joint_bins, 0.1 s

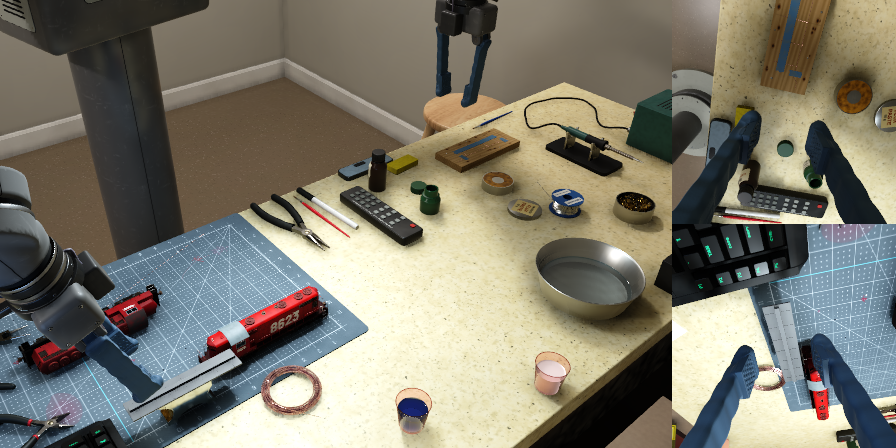R joints 47 58 -44 85 118 -102 -27, 555 -383 110, 7 35 -94, -97 24 1, 50. L joints 73 63 -76 104 -133 110 86, 503 362 155, 0 0 -100, 99 -16 0, 43. Camera 1032 -616 648, -52 63 -58, 77 64 0

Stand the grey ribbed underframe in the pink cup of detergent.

128 128 128 128 128 128 128 103 128 128 128 128 128 128 128 87
